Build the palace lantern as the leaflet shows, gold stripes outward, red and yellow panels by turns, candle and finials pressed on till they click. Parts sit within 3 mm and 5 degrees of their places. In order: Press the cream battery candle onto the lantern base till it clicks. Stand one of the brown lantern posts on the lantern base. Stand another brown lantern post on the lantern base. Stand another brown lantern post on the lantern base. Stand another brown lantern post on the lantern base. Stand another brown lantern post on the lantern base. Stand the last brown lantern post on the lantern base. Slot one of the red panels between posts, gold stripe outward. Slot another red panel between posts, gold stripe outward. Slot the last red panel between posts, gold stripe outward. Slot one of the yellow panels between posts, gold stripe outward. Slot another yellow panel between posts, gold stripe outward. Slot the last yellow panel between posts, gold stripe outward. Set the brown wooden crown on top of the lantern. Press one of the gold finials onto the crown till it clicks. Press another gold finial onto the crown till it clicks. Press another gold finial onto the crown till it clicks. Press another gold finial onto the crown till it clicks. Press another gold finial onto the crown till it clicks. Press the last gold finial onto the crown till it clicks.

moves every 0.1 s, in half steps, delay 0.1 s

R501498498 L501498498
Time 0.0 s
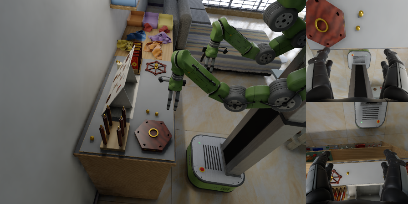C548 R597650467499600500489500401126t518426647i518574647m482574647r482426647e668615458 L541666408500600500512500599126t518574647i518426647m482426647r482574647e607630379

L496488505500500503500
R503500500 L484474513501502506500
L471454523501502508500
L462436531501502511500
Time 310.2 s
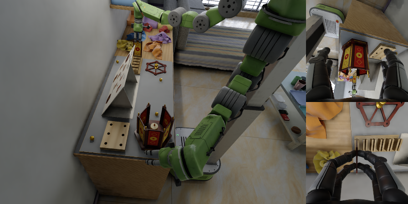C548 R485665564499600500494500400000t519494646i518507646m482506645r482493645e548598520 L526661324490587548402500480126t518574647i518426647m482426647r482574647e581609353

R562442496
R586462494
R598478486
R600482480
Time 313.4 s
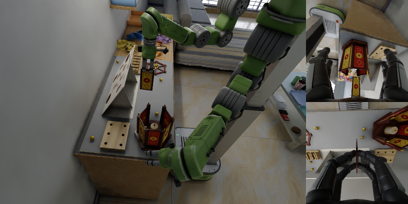C548 R506631423499600501494501400000t519494646i518507646m482506645r482493645e569597459 L526661323490587548402500480126t518574647i518426647m482426647r482574647e581609353

R517438424
R532450418
R544470415
R556490414
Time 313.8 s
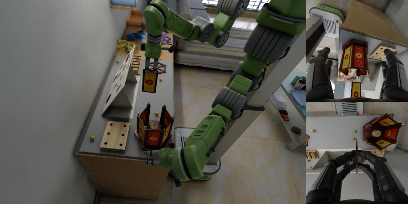C548 R510619406499600501494501400000t519494646i518507646m482506645r482493645e567585450 L526661323490587548402500480126t518574647i518426647m482426647r482574647e581609353

R556504427
R546508445t500530479i500458465r500540470
R529506470
R513502490
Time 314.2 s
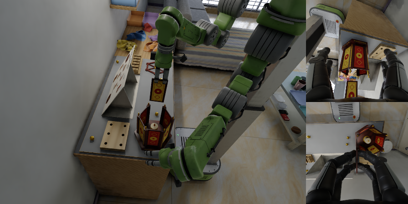C548 R520620391499600501494501400000t519494646i518507646m482506645r482493645e570585443 L527661323490587548402500480126t518574647i518426647m482426647r482574647e581609353

hold
hold
hold
hold
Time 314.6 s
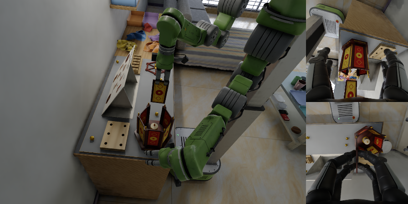C548 R521620390499600500494500400000t519494646i518507646m482506645r482493645e571586442 L526661324490587548402500480126t518574647i518426647m482426647r482574647e581609353

hold
hold
R503500505
hold
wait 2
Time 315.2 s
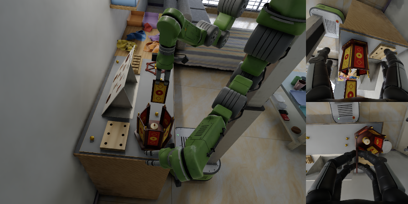C548 R521621391499600500494500400000t519494646i518507646m482506645r482493645e571586442 L526661323490587548402500480126t518574647i518426647m482426647r482574647e581609353

R499502504e497494500 Le498502499
R496506505498498499500e498496503
R495510506e496502502
R497516508500498500500e498508503
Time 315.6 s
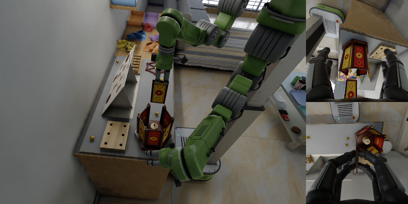C548 R520621391500600500494500400000t519494646i518507646m482506645r482493645e571585443 L526661323490587548402500480126t518574647i518426647m482426647r482574647e581609353

R501518506
R502518504
R502516501
R502510501
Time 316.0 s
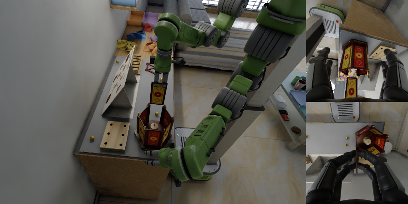C548 R519625392500600500495500400000t519494646i518507646m482506645r482493645e571588443 L526661323490587548402500480126t518574647i518426647m482426647r482574647e581609353

R503504502
R503500502
hold
hold
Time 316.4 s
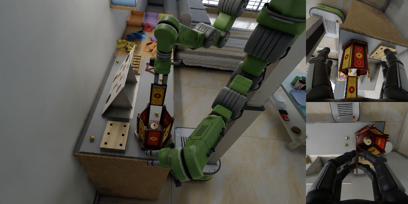C548 R519627391500600500495500400000t519494646i518507646m482506645r482493645e571589443 L526661323490587548402500480126t518574647i518426647m482426647r482574647e581609353

R504500501
R508500499
hold
hold
hold
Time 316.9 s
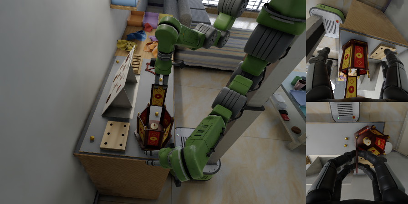C548 R520627391500600500495500400000t519494645i518507646m482506645r482493645e571590443 L526661323490587548402500480126t518574647i518426647m482426647r482574647e581609353

R504500501
R507500501499498502500
hold
hold
R503500502
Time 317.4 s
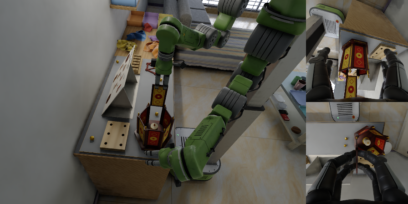C548 R521627391499600499496499400000t519494645i518507646m482506645r482493645e572590443 L526661323490587548402500480126t518574647i518426647m482426647r482574647e581609353

hold
hold
hold
hold
R502500504
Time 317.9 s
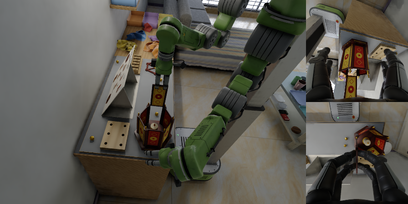C548 R521627391499600499496499400000t519494645i518507646m482506645r482493645e572590443 L526661323490587548402500480126t518574647i518426647m482426647r482574647e581609353

R502502504
hold
hold
R502498501
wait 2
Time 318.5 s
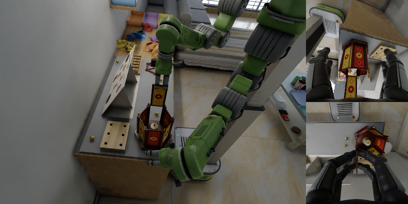C548 R520627391499600499496499400000t519494645i518507646m482506645r482493645e571590443 L526661323490587548402500480126t518574647i518426647m482426647r482574647e581609353

hold
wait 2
R503496502
R502494504
hold
